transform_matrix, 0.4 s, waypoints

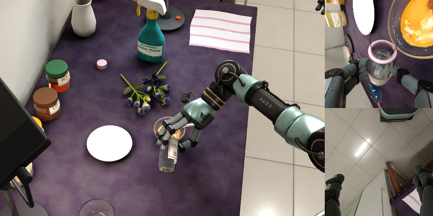R 544 -237 173, 0 0 -100, 0 100 0, 126, tips 0 -75 146, 12 74 147, -12 74 147. L 429 474 62, -2 79 -61, -22 -60 -77, 37, tips 0 30 145, 12 -24 146, -12 -25 147. Camera -157 951 1037, 53 -41 -74, -57 -82 4
right matrix: -1.000 -0.001 -0.002 0.544 -0.001 1.000 -0.002 -0.237 0.002 -0.002 -1.000 0.173; gripper: 0.126; thumb: 0.000 -0.075 0.146; index: 0.012 0.074 0.147; middle: -0.012 0.074 0.147
left matrix: 0.975 -0.222 -0.024 0.429 -0.117 -0.601 0.791 0.474 -0.190 -0.768 -0.612 0.062; gripper: 0.037; thumb: 0.000 0.030 0.145; index: 0.012 -0.024 0.146; middle: -0.012 -0.025 0.147

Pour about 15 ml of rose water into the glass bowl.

right matrix: -1.000 0.000 -0.001 0.544 0.000 1.000 -0.002 -0.237 0.001 -0.002 -1.000 0.173
left matrix: 0.959 -0.266 -0.093 0.430 -0.077 -0.565 0.821 0.473 -0.271 -0.781 -0.563 0.059; gripper: 0.023; thumb: 0.000 0.003 0.135; index: 0.012 -0.004 0.139; middle: -0.012 -0.003 0.140
